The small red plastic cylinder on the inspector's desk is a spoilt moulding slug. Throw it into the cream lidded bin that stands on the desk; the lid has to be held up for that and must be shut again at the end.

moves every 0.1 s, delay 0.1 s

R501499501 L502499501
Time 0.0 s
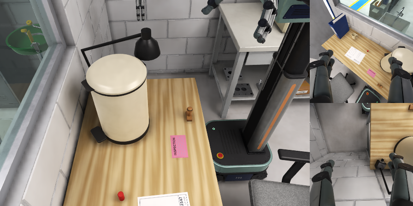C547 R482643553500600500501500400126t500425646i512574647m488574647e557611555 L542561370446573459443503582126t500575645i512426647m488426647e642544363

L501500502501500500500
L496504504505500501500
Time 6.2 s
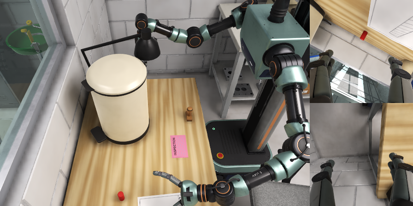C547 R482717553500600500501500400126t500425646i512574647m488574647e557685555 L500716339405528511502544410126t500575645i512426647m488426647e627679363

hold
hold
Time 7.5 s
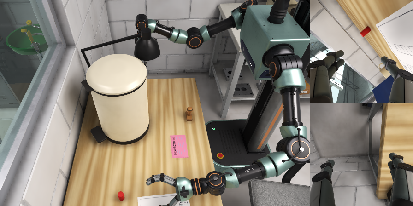C547 R482717553500600500501500400126t500425646i512574647m488574647e557686555 L495718340402517489521576438083t500554646i512454647m488454647e627691368

L499500503513490505500t500491500i500511500m500511500
L499499503513490505500t500491500i500505500m500505500
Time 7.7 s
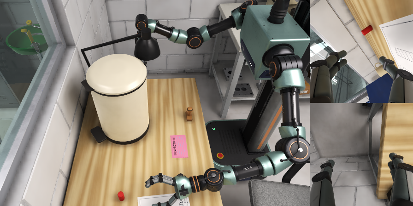C547 R482717553500600500501500400126t500425646i512574647m488574647e557686555 L494718340403516483522582447072t500550646i512460647m488460647e627693370

L500499503514490506500t500491500i500505500m500505500
L500499503514490506500t500491500
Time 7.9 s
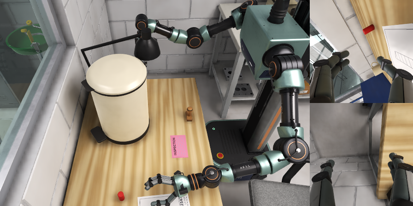C547 R482717553500600500501500400126t500425646i512574647m488574647e557686555 L494718340403515479523586455064t500546646i512464647m488464647e626694370

L501499503514489506500t500500499i500502500m500502500
L501498503514489506500t500493499i500508499m500508499
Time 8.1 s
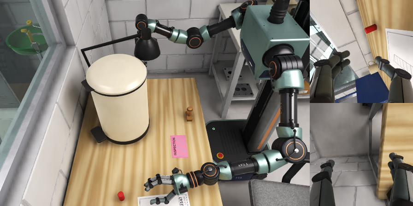C547 R482717553500600500501500400126t500425646i512574647m488574647e557686555 L493718340404513474522591465058t500540646i512465647m488465647e626696372

L501498503514489506500t500496500i500501500m500501500
L501498503515489506500t500495500
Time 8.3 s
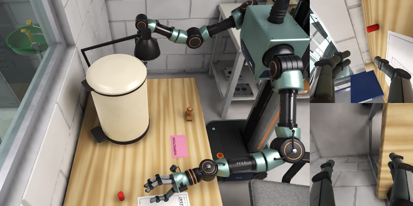C547 R482717553500600500501500400126t500425646i512574647m488574647e557686555 L493718341406512467521595477055t500540645i512467647m488467647e626698373

L501499504516489506500t500498500
L501499504516489506500
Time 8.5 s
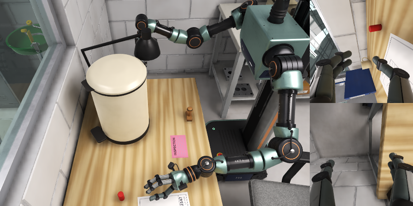C547 R482717553500600500501500400126t500425646i512574647m488574647e557686555 L493718341409513461518598489049t500535646i512469647m488469647e625700375

L501499504516488506500t500499500
L501499505516488506500
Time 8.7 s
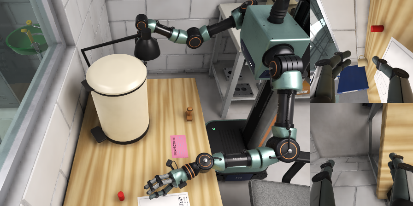C547 R482717553500600500501500400126t500425646i512574647m488574647e557686555 L493718341411514456515599502050t500535645i512468647m488468647e624702377

L500499505517489505500
L499499505517490505500
